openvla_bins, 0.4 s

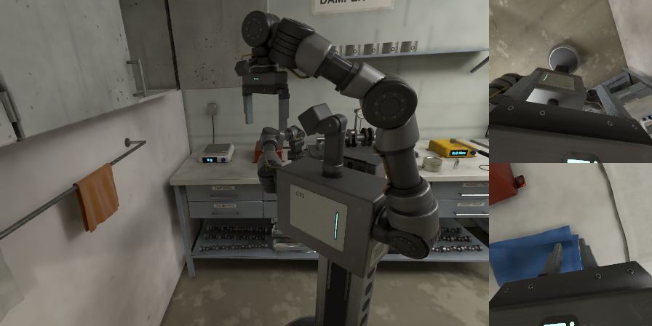R 351 12 1751, 14 65 75, 98 1 -18, 32. L 52 -103 652, 5 93 36, -64 -24 72, 110. Camera 1611, -6 -93 -36

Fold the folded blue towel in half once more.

130 128 128 128 128 128 74 128 128 128 128 128 128 255
